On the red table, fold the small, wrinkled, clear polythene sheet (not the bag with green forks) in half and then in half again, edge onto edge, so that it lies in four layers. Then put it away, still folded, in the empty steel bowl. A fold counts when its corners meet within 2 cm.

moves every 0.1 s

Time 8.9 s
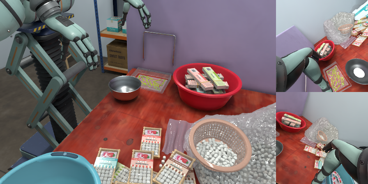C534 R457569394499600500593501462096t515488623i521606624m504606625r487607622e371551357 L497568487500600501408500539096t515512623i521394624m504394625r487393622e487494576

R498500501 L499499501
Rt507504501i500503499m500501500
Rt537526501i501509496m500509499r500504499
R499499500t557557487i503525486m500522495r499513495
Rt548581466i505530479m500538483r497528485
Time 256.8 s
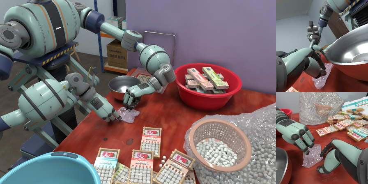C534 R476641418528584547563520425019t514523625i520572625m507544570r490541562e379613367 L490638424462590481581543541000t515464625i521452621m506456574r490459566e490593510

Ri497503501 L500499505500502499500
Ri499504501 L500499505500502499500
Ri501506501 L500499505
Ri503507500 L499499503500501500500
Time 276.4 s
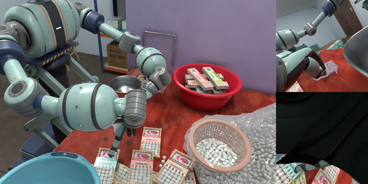C534 R492629370501599489482511598091t573493611i525634608m505565604r488556597e420585372 L487638411466590475573543554000t515464625i521452621m506456574r490459566e487594506

R491500502500506499500t514503491m500511506r500510507e498499498
R485500502500514499500t514503490m500512505r500510506e485505491
R481499502500517499500t512503491m500512504r500511505e479508489
R480500503500517500500t509503493i500501499m500513504r500512505
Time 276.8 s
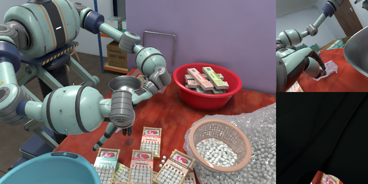C534 R486629370500599489501511599095t590497599i525635607m505580611r488570605e411586366 L487638411466590475573543554000t515464625i521452621m506456574r490459566e487594506

R481500503501517500500t509504491m500513503r499512504
R481500502501517499500t511505489m500514502r499513503
R481500502501518499500t510504489m500514501r499513502
R481500503501517500500t509504489m500514500r499513501
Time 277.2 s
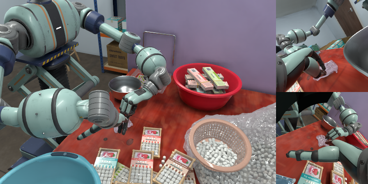C534 R478630371498599490527510596096t603503586i525636606m505599614r487587609e397589361 L487638411466590475573543554000t515464625i521452621m506456574r490459566e487594506

R481501503501517500500t507504491m500515499r500512501
R482501503501517499500m500512499r500509501
R481500502501517499500m500509500r500507501
R481500502501517500500m500507500r500506501
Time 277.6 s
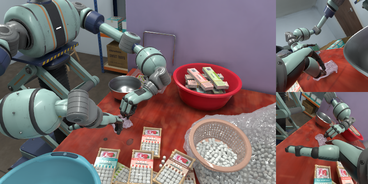C534 R471630372496600492550509586096t609506579i525636606m505614614r486599611e383588358 L487638411466590475573543554000t515464625i521452621m506456574r490459566e487594506

R481500503501517500500m500506501r500505501
R482500503500516499500m500505500r500505501
R489499501500509499500m500505500r499504501
Rm500505500r499504501
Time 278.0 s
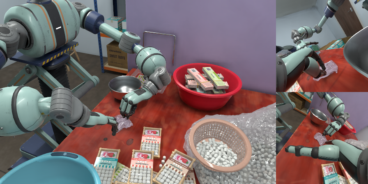C534 R465630373495600493565509575096t609506579i525636606m505621614r486605612e371586356 L487638411466590475573543554000t515464625i521452621m506456574r490459566e487594506

R499500501m500505500r500504501
Rm500505500r500504501
R498499501500500500500m500505500r500505501
Ri502505495m499495505r501495505
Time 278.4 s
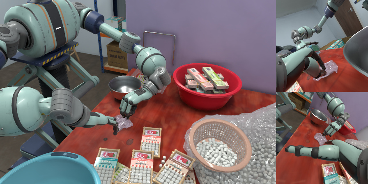C534 R465630373495600493565509575096t609506579i525636606m505628614r486611614e371586356 L487638411466590475573543554000t515464625i521452621m506456574r490459566e487594506

Rm500504500r500502502
Ri501505494m500507498r498514494
Ri500505494m500510496r498515494
Ri500505494m500507497r498513493
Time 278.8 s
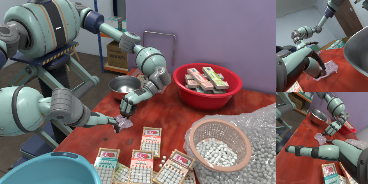C534 R465630373495600493565509576096t609506579i526641601m504633614r484621611e371586356 L488638411466590475573543554000t515464625i521452621m506456574r490459566e487594506

Rm500506498r499508496
Ri501503496m500505498r499507497
Ri500501498m500505498
Rm500505497r500504498
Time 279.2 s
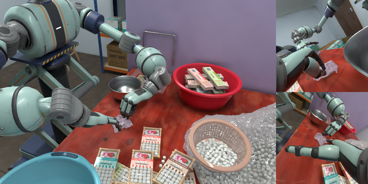C534 R465630373495600493565509576096t609506579i527644597m504642611r483631607e371586356 L488638411466590475573543554000t515464625i521452621m506456574r490459566e487594506

Ri500502497m500505497r500504498
Rm500505497r500504498
Rm500504497r500504498
Rm500504497r500504498
R500501501m500504497r500504498
